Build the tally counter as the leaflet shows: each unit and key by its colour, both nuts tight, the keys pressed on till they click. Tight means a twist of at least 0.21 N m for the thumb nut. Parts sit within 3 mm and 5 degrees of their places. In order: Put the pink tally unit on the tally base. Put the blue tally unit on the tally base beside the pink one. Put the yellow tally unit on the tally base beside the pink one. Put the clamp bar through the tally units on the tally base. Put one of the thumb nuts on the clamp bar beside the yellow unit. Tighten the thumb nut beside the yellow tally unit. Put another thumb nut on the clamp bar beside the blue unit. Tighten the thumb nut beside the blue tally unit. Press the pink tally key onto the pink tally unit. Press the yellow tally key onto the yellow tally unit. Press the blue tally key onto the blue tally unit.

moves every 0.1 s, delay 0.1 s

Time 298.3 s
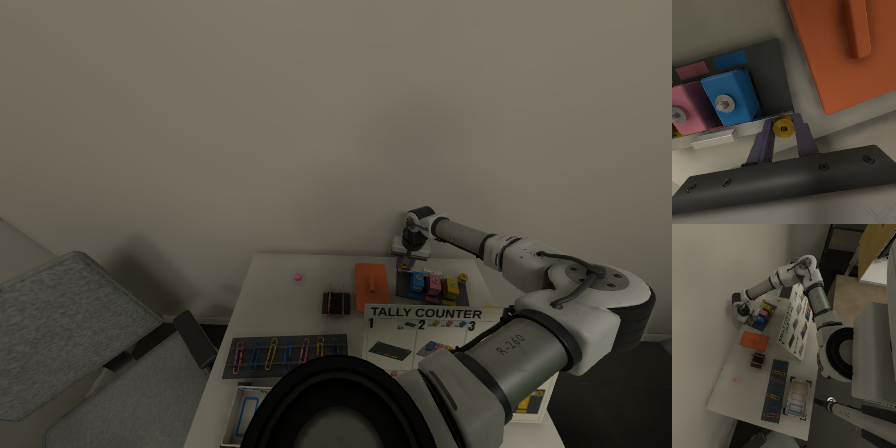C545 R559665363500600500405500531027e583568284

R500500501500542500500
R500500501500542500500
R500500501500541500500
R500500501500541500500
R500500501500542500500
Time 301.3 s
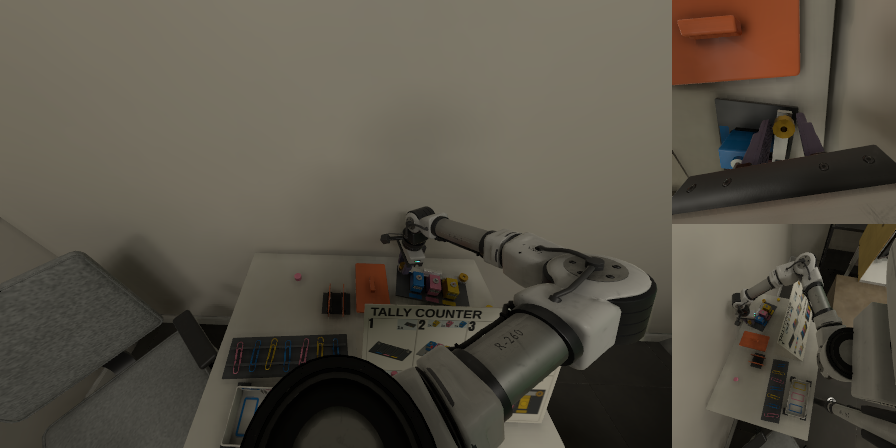C545 R560667361500600500480500598035e583568284

R500500500500451500500
R500500500500451500500
R500500500500452500500
R500500500500452500500
R500500500500451500500
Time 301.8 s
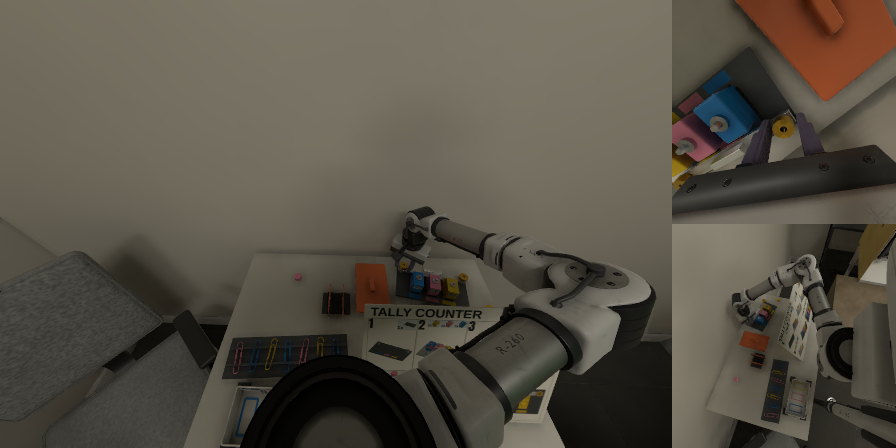C544 R561666362500600500412500548035e585569284

R500500500500458500500
R500500501500477500500
R500500501500493500500
R500500500
R500500500500500500466
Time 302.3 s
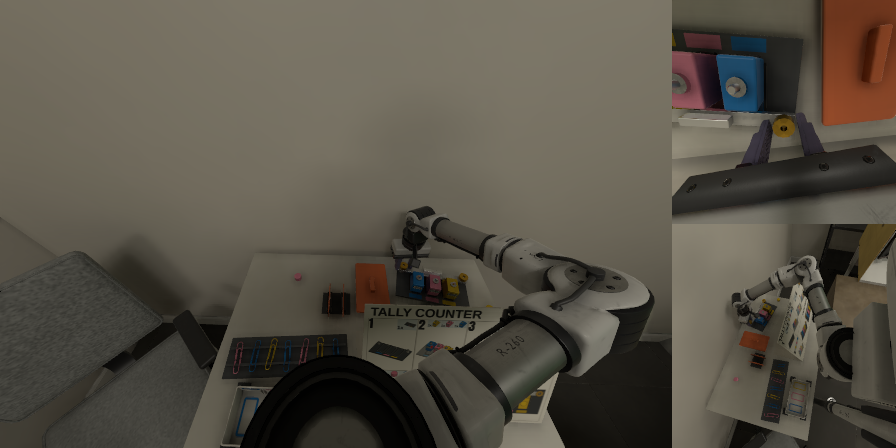C544 R561666363500600500400500494035e585571284

hold
R500500500
hold
hold
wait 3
R500500500500517500500
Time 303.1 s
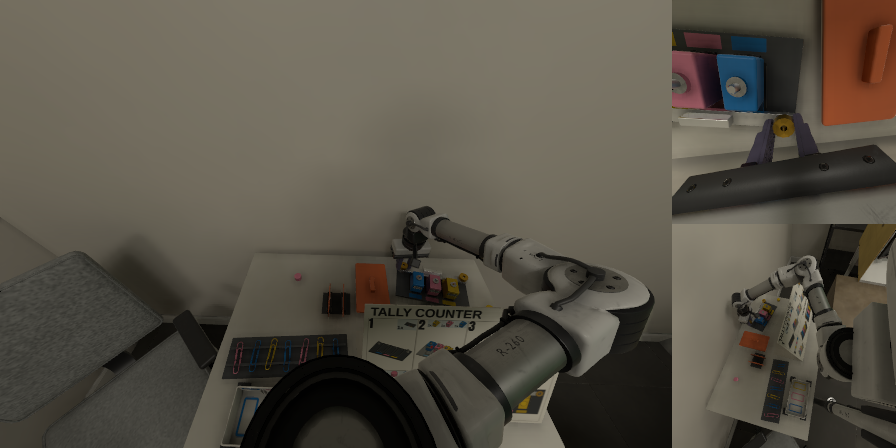C545 R560667361500600500400500494027e583572282

R500500500500533500500
R500500499499541500500
R500500499499542500500
R500500499500542500500
R500500500500541500500
